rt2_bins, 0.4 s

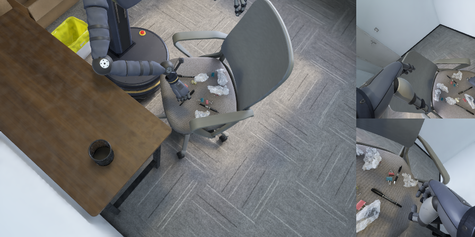R 568 -184 580, -1 0 -100, 100 0 -1, 12, tips 18 28 107, 18 66 108, 6 44 74, -10 40 66, -21 39 60. L 584 29 1095, 0 0 -100, -100 0 0, 96, tips 15 12 123, 21 -106 124, 4 -106 125, -13 -107 122, -28 -104 102. Camera 930 -815 1927, -20 35 -92, 78 63 7

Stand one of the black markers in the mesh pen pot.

0 129 134 92 128 128 128 222 128 128 128 128 128 128 128 128 128 128 128 128 128 128 128 128 128 128 128 128 128 0 128 128 128 128 128 128 128 128 128 128 128 128 128 128 128
